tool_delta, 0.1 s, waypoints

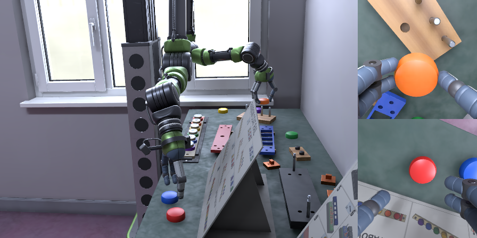R -30 454 881, 1 100 0, -31 0 95, 63, tips 0 -41 146, 12 39 146, -12 40 147. L 380 440 1687, 0 100 0, 97 0 24, 43, tips 0 31 144, 12 -29 147, -12 -30 147. Base. Camera 557, -1 29 96, 100 5 0

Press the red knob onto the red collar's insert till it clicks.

R501512551500501502501t500500500i500500500m500500500 L501501500500500500486t500487497i500511498m500512498 B500500500
